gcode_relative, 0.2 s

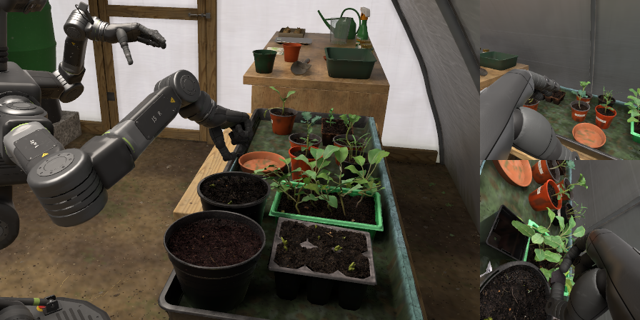R 467 -445 195, 26 -39 -88, 92 39 10, 8, tips 18 31 106, 18 62 108, 6 45 63, -10 42 56, -22 42 51. L 470 59 347, 27 -75 -60, -91 -1 -41, 96, tips 15 12 123, 21 -106 124, 4 -106 125, -13 -107 122, -28 -104 102. Camera -77 -1222 617, 52 75 -41, 83 -56 2

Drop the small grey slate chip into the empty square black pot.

T1 G91 G1 X28.6 Y32.6 Z-8.4 A-1.7 B2.8 C4.0 S0.0
